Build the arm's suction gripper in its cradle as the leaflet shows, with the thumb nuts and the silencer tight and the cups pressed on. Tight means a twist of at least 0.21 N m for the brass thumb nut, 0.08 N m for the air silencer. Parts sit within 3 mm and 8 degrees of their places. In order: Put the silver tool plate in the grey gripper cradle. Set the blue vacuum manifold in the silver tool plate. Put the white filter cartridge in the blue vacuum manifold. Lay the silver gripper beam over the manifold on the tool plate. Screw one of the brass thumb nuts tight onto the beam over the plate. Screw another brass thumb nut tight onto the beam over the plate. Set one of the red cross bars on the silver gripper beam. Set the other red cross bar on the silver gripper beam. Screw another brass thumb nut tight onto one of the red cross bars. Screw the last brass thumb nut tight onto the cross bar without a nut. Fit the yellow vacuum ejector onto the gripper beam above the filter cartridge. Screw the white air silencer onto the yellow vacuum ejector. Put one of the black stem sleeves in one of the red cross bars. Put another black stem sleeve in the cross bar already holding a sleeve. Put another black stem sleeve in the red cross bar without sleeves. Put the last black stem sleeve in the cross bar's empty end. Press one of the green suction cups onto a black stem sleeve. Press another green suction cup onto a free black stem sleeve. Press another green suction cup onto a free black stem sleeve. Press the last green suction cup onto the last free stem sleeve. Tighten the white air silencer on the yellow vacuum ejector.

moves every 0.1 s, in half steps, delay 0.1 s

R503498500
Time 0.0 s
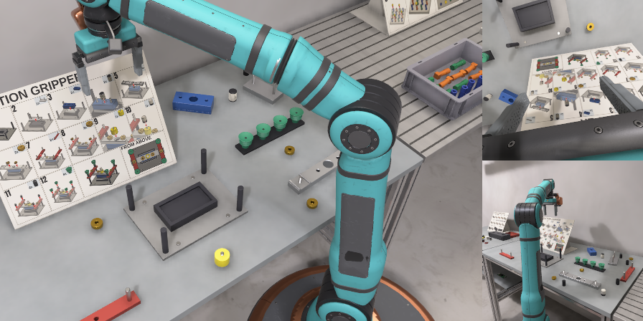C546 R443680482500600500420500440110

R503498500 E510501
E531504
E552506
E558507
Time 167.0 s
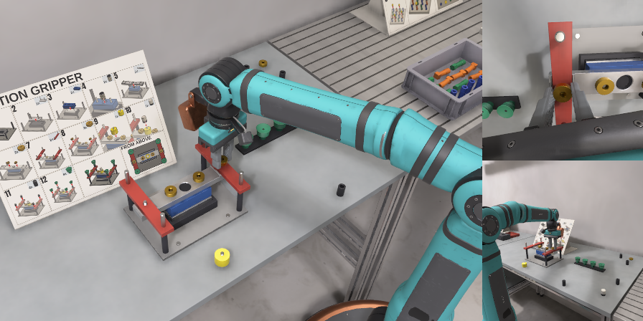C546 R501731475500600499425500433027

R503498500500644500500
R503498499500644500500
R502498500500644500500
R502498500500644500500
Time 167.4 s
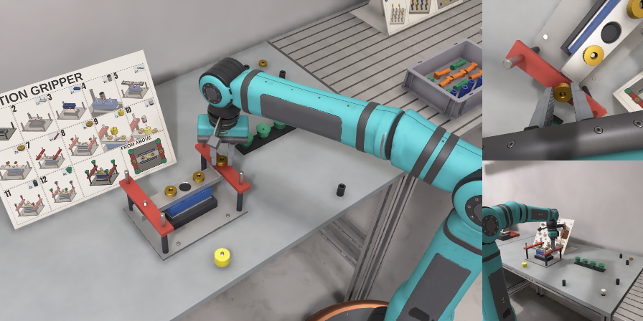C546 R501731475500600500402500520027

R502498500500644500500
R502498499500644500500
R502498499500644500500
R503498500500644500500
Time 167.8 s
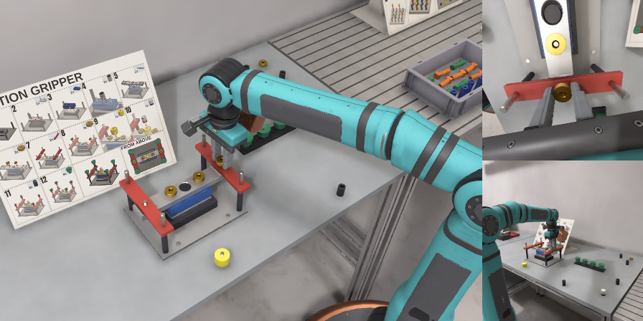C546 R501731475500600500440500580027

R503498499500644500500
R503498499500644500500
R502498500500618500500
R502498500500574500500
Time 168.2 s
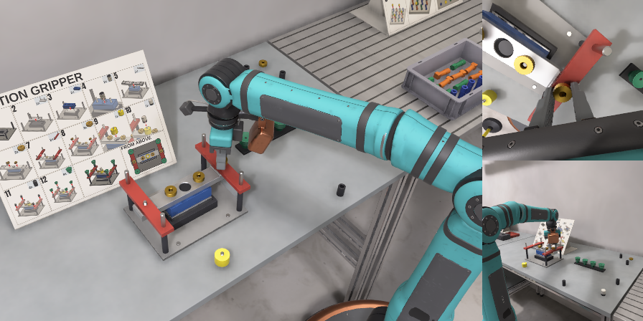C546 R501731475500600500527500596027

R502498499500534500500
hold
hold
hold
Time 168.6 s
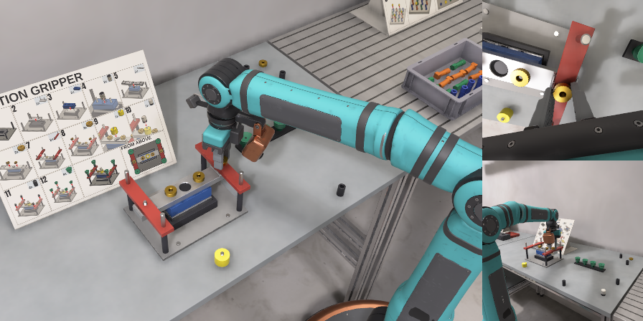C546 R501731475500600500541500591027

R502498499500500500510
R502498499500500500508
hold
hold
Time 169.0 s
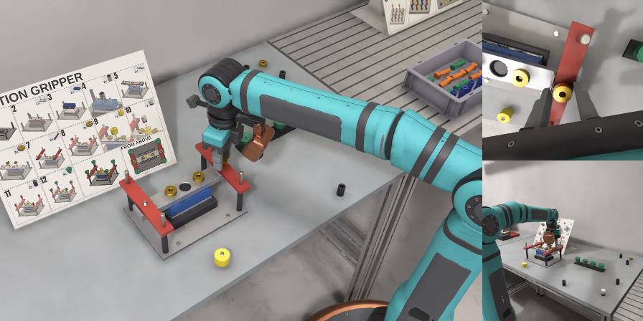C546 R501731475500600500541500591035

R502498499500492500500
R502498499500454500500
R502498499500410500500
R502498499500376500500
R502496498500362500500
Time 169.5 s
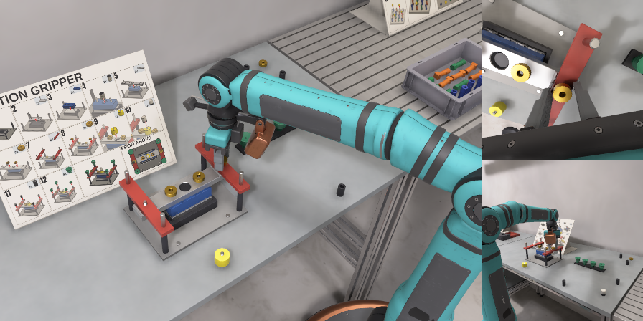C546 R501731475500600500521500598035

R502496498500356500500
R502498498500356502500
R503498499499356502500
R503498499502356501500
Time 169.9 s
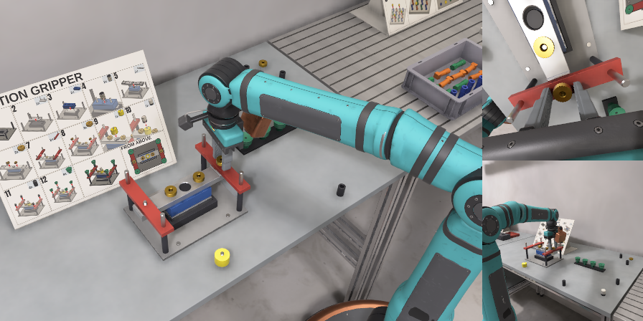C546 R501731475500600500443500582035

R501498499501356501500
R502498499501356502500
R502498499500356500500
R502498500500356500500
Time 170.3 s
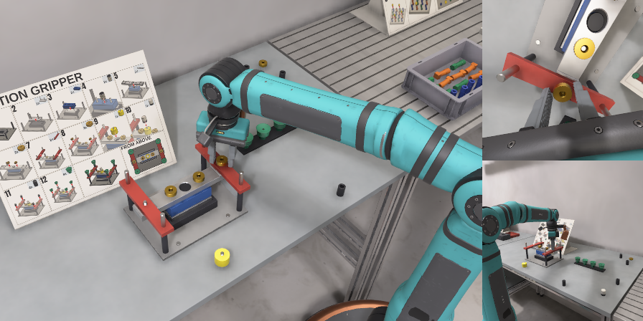C546 R501731475500600499400500503035

R502498498502356500500
R502498499500356500500
R503498499500356500500
R503498500500356500500
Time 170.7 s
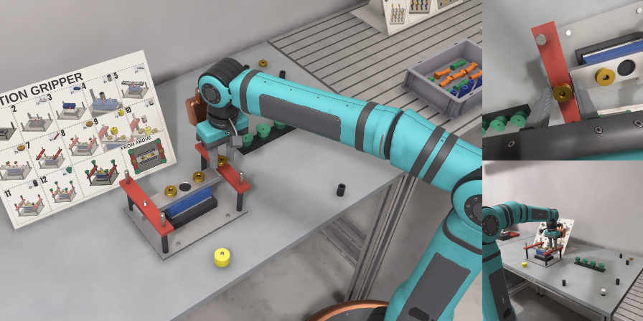C546 R501731475500600500423500436035

R502498499498356501500
R502496499498356501500
R502496500500356500500
R502498500500356500500
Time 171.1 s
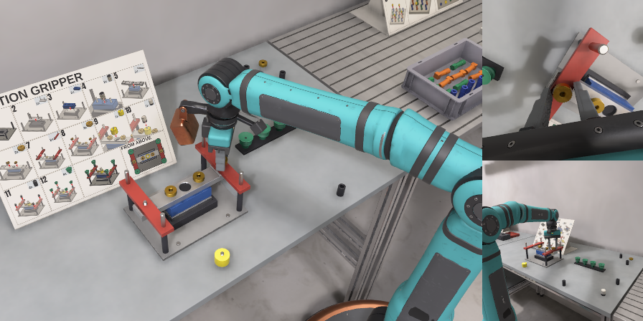C546 R501731475501600500506500400035

R502498498500358500500
R503498499500358500500
R501498498500356500500
R501498499500356500500
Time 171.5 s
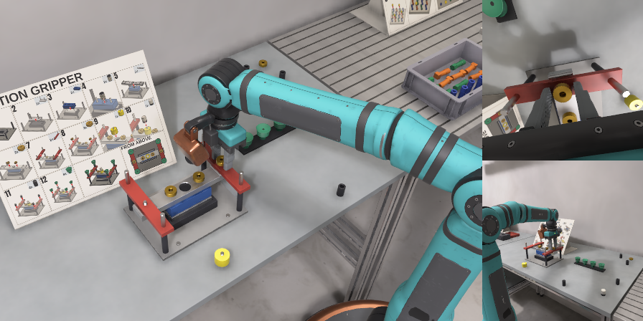C546 R501731475501600500570500429035

R502498499500356500500
R502498499500364500500
R502498500500402500500
hold
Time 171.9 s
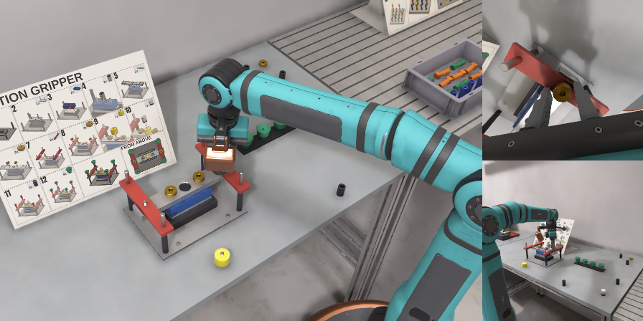C546 R501731475500600501600500504035

hold
R502498499500496500500
hold
R502496499500500500481
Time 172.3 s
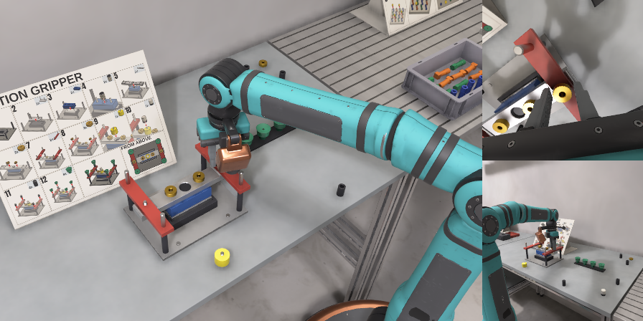C546 R501731475500600500596500527035

hold
hold
hold
R502498501500508500500
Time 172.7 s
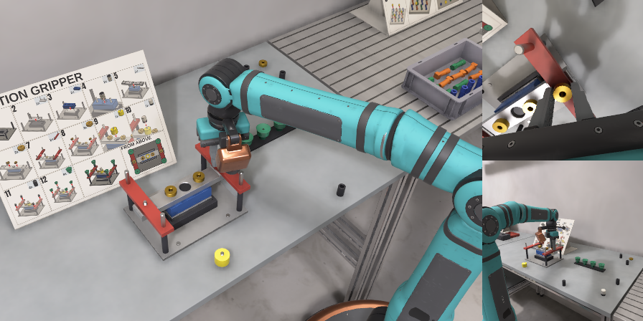C546 R501731475500600500596500527027

R502498501500546500500
R502498501500590500500
R502498500500624500500
R502498500500640500500
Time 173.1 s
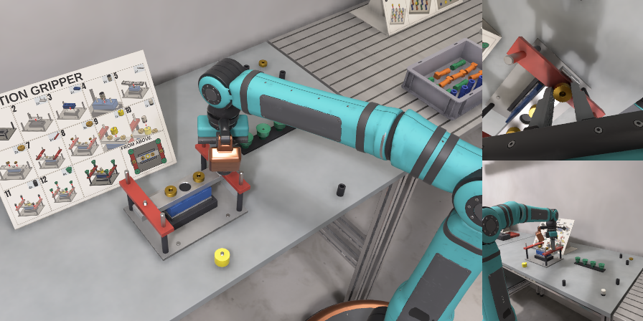C546 R501731475500600500600500497027

R502498500500644500500
R502498499500644500500
R502498499500644500500
R503498500500644500500
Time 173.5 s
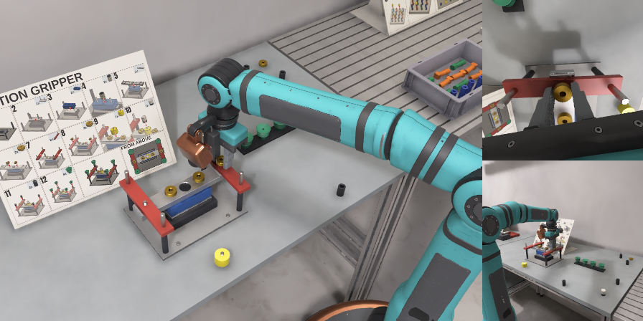C546 R501731475501600500558500418027

R503498500500644500500
R503498499500644500500
R502498498500644500500
R502498498500644502500
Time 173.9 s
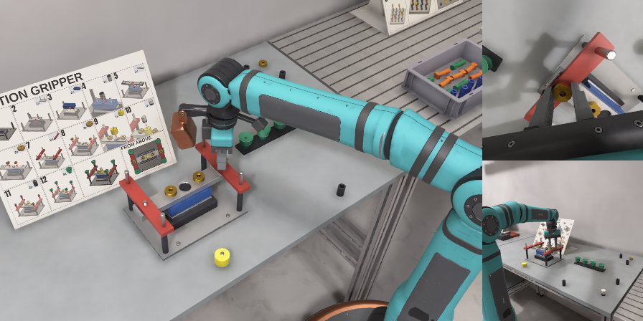C546 R501731475501600500478500402027

R502498500500644502500
R502498499500644500500
R502498499500644500500
R503498500500644500500
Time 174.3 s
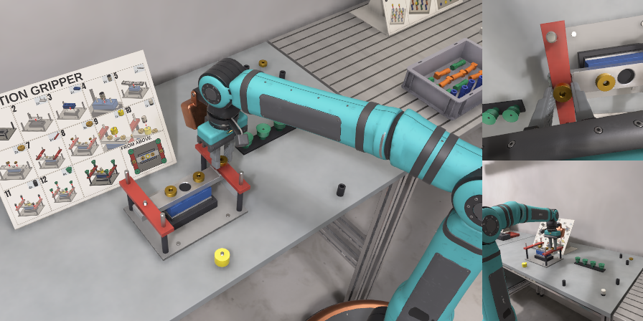C546 R501731475500600500413500450027

R503498499500644500500
R503498499500644500500
R502498498500644500500
R502498498500644500500
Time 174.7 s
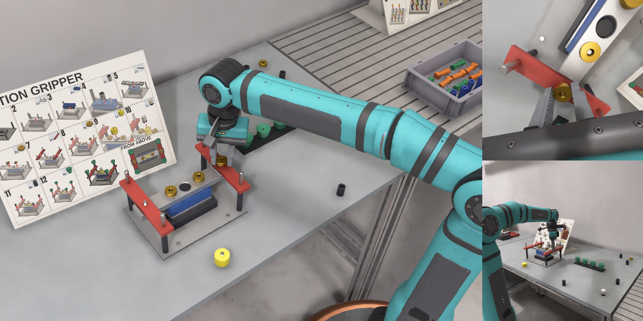C546 R501731475500600500405500530027

R502498499500644500500
R502498499500644500500
R501498499500644500500
R501498498500644500500
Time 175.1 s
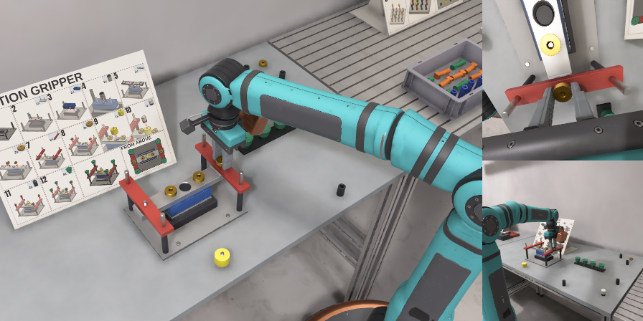C546 R501732475500600500458500591027

R503498499500644500500
R502498500500636500500
R502498500500598500500
hold
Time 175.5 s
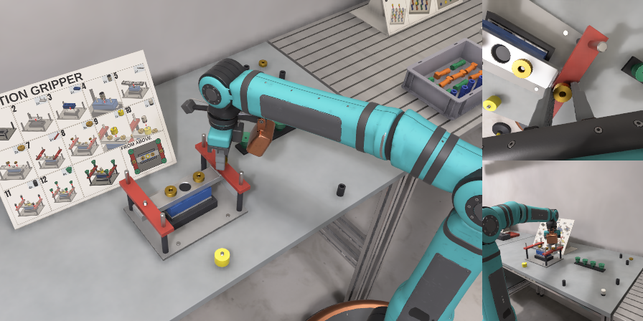C546 R501732475500600500527500596027

hold
hold
R502498499500502500500
hold
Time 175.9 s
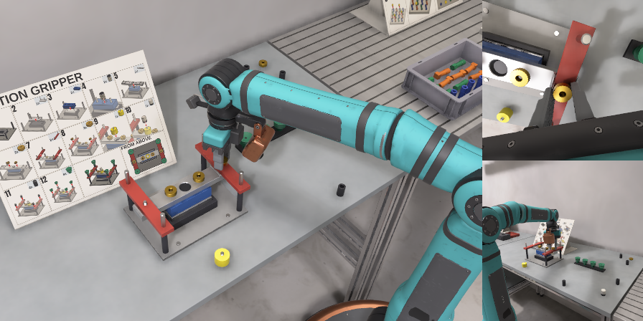C546 R501732475500600500540500592027

hold
hold
R502498499500500500510
R502498499500500500507
hold
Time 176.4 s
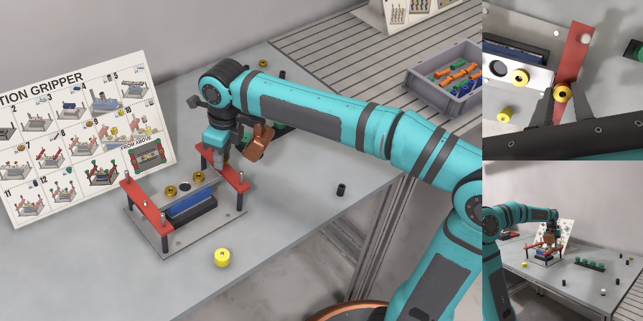C546 R501732475500600500541500591036

hold
R502496499500476500500
R502496499501432502500
R502498499501390502500
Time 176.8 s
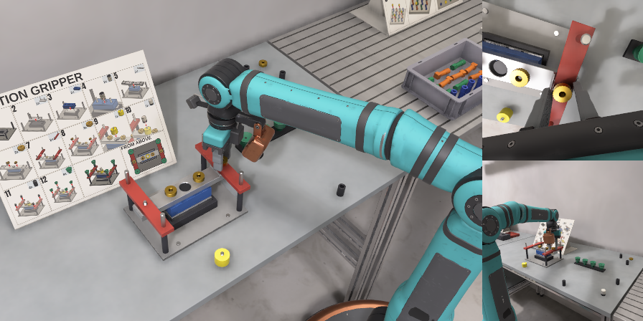C546 R501732475500600500538500592034

R502498499500366500500
R502498498500358500500
R502498498502356500500
R502498499502356501500
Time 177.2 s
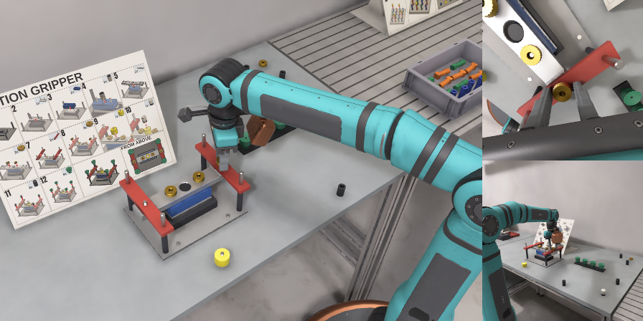C546 R501732475500600500462500592034

R503498499502356501500
R501498498500356500500
R502498499500356500500
R502498499500356500500
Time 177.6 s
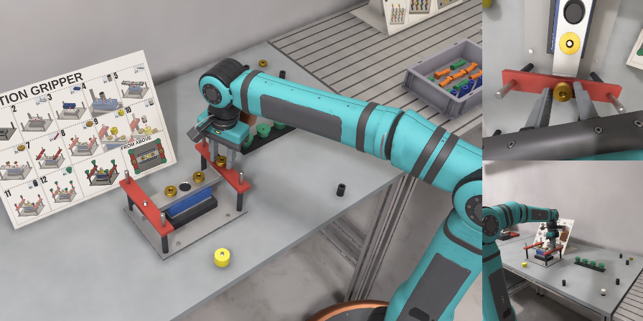C546 R501732475500600500410500543034

R502498500500356500500
R502498498500356500500
R502496498500356502500
R503496499499356502500
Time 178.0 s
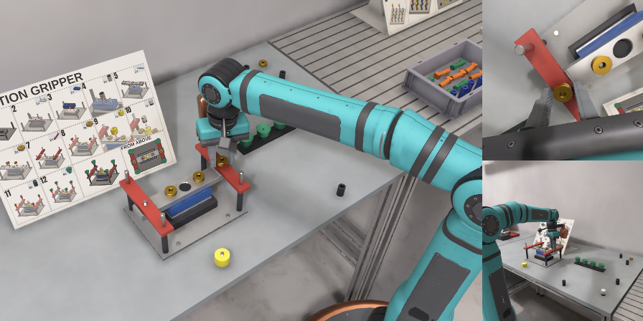C546 R501732475501600500412500453034

R503498499499356502500
R501498499500356500500
R502498499500356500500
R502498499501356502500
